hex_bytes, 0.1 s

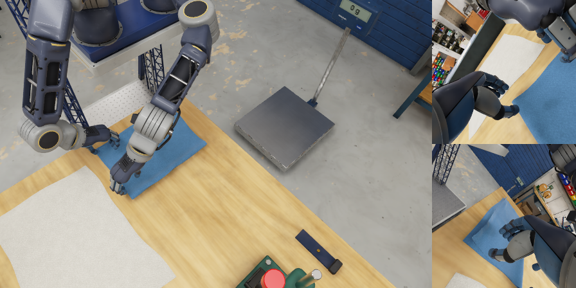R -274 793 495, 4 100 3, 77 -5 64, 36, tips 13 15 105, 18 63 106, 3 64 105, -11 64 103. L -188 792 390, 4 100 3, 77 -5 63, 37, tips 12 -14 104, 18 -64 105, 3 -64 105, -11 -64 102. Camera 1757, 5 84 54, 100 -6 0

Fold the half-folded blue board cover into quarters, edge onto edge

8027FA8188008008008D680080080080080080080080080080080080080080381D8008008008C4800800800800800800800800800800800800
